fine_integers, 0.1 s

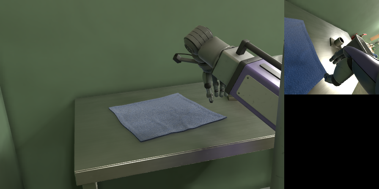R 319 423 79, -1 -10 -99, 100 -9 0, 42, tips 15 19 122, 21 76 123, 4 76 123, -12 77 120, -28 78 107. Camera -543 153 388, 80 52 -31, 53 -85 -6
31865,42348,7925,22678,20704,-1127,4201,1507,1891,12191,2107,7571,12297,407,7614,12281,-1242,7672,11980,-2775,7792,10677

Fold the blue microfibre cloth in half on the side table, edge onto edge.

31853,42343,6091,22677,20704,-1127,4175,1511,1903,12194,2062,7529,12296,406,7608,12201,-1245,7651,11977,-2774,7798,10676
